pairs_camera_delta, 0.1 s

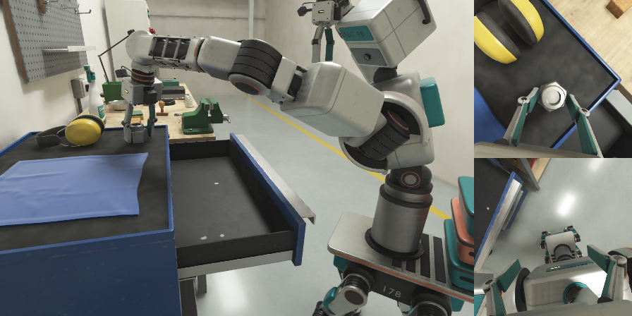R 291 -326 964, 4 94 34, 52 -31 80, 144. L -311 -78 901, -25 81 54, 65 -27 71, 66. Camera 1248, 1 -93 -37

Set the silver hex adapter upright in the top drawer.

R: position x=-1 y=+0 z=+1 rotation rx=+0.0 ry=+0.0 rz=-0.1 grip=+1 | L: position x=-1 y=+1 z=+0 grip=-23
